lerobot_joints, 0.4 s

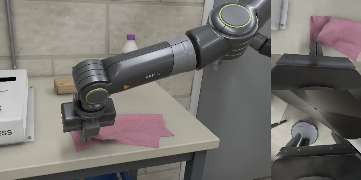R joints -8 -2 122 -2 -114 -3, 325 -234 855, 0 0 -100, 0 -100 0, 110. L joints 21 53 32 84 -74 -92, 479 624 849, 35 -36 -87, -68 -73 2, 2. Torso joints 811. Camera 129 1100 1207, 40 -84 -37, -89 -44 6
{"right_j1.pos": -8.0, "right_j2.pos": -2.3, "right_j3.pos": 122.2, "right_j4.pos": -2.3, "right_j5.pos": -114.4, "right_j6.pos": -3.2, "right_grip.pos": 100, "left_j1.pos": 21.0, "left_j2.pos": 52.9, "left_j3.pos": 32.3, "left_j4.pos": 83.6, "left_j5.pos": -73.5, "left_j6.pos": -91.9, "left_grip.pos": 2, "t1.pos": 810.7}

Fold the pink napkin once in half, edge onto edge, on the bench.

{"right_j1.pos": -8.0, "right_j2.pos": -2.2, "right_j3.pos": 122.2, "right_j4.pos": -2.3, "right_j5.pos": -114.4, "right_j6.pos": -3.2, "right_grip.pos": 100, "left_j1.pos": 19.9, "left_j2.pos": 53.3, "left_j3.pos": 36.5, "left_j4.pos": 80.0, "left_j5.pos": -73.8, "left_j6.pos": -87.5, "left_grip.pos": 0, "t1.pos": 810.8}
